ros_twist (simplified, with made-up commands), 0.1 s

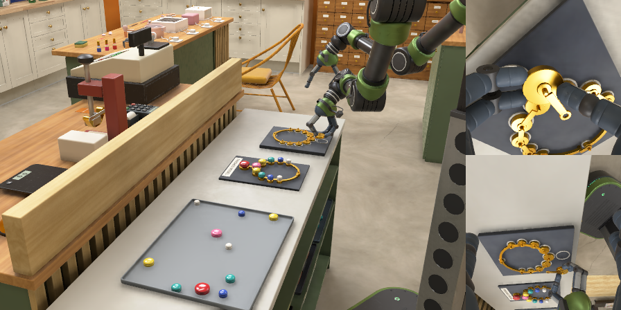R 700 -232 992, -14 22 -97, -84 -54 0, 126, tips 0 -75 146, 12 74 147, -12 74 147. L 518 -17 870, 3 18 -98, 18 97 18, 25, tips 0 20 128, 12 -22 131, -12 -22 131. Base. Camera -712 1380 1608, 72 -57 -41, -62 -79 0

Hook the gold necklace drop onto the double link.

right_twist: {linear: {x: 0.000, y: 0.000, z: 0.000}, angular: {x: 0.00, y: 0.00, z: 0.00}}
right_gripper: {position: 0.126}
right_thumb: {thumb_x: 0.000, thumb_y: 0.000, thumb_z: 0.000}
right_index: {index_x: 0.000, index_y: 0.000, index_z: 0.000}
right_middle: {middle_x: 0.000, middle_y: 0.000, middle_z: 0.000}
left_twist: {linear: {x: 0.036, y: -0.066, z: -0.045}, angular: {x: 0.05, y: -0.07, z: 0.19}}
left_gripper: {position: 0.010}
left_thumb: {thumb_x: 0.000, thumb_y: 0.000, thumb_z: 0.000}
left_index: {index_x: 0.000, index_y: 0.000, index_z: 0.000}
left_middle: {middle_x: 0.000, middle_y: 0.000, middle_z: 0.000}
cmd_vel: {linear: {x: 0.000, y: 0.000}, angular: {z: 0.00}}
